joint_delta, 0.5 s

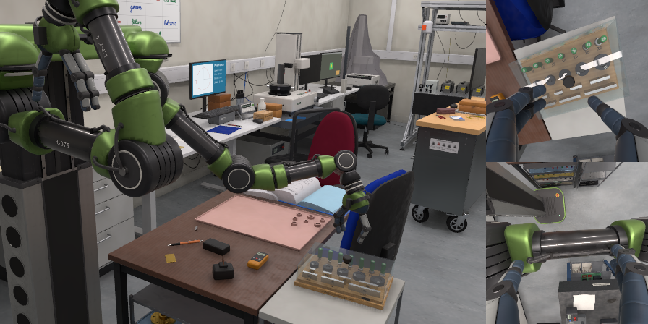R joints 2 78 132 1 110 -1, 252 -228 1431, 0 0 -100, 100 0 0, 126, tips 0 -75 146, 12 74 147, -12 74 147. L joints 34 40 62 30 -82 124, 641 548 928, -6 4 -100, 92 -39 -7, 62, tips 0 40 145, 12 -39 147, -12 -39 147. Torso joints 639. Base. Camera 978 -837 1586, -45 84 -29, 88 48 3

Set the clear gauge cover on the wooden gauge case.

done
